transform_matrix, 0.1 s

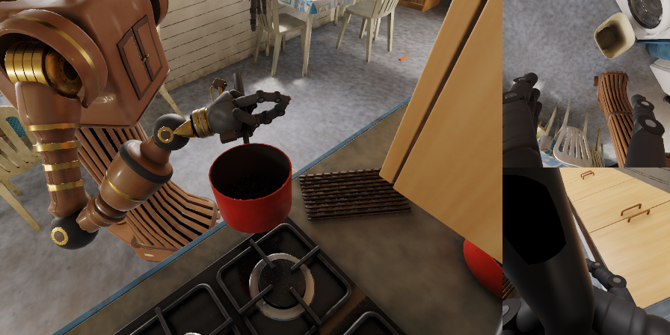R 571 -256 1249, 95 24 19, -12 -30 95, 0, tips 0 -8 142, 23 -39 40, 0 -1 148, -23 -39 36. L 436 370 1171, 0 0 -100, 0 -100 0, 126, tips 0 76 145, 23 -74 147, 0 -74 147, -23 -74 147. Camera 602 -720 1577, -15 65 -75, 99 14 -7
right matrix: -0.280 -0.120 0.952 0.571 0.926 -0.297 0.235 -0.256 0.254 0.947 0.194 1.249; gripper: 0.000; thumb: 0.000 -0.008 0.142; index: 0.023 -0.039 0.040; middle: 0.000 -0.001 0.148; ring: -0.023 -0.039 0.036
left matrix: 1.000 -0.001 0.000 0.436 -0.001 -1.000 0.000 0.370 0.000 0.000 -1.000 1.171; gripper: 0.126; thumb: 0.000 0.076 0.145; index: 0.023 -0.074 0.147; middle: 0.000 -0.074 0.147; ring: -0.023 -0.074 0.147

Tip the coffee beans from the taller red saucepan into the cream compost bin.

right matrix: -0.409 -0.030 0.912 0.566 0.869 -0.318 0.379 -0.225 0.279 0.947 0.156 1.263; thumb: 0.000 0.014 0.133; index: 0.023 0.011 0.020; middle: 0.000 -0.007 0.021; ring: -0.023 0.011 0.017
left matrix: 1.000 -0.001 0.000 0.435 -0.001 -1.000 0.000 0.370 0.000 0.000 -1.000 1.171
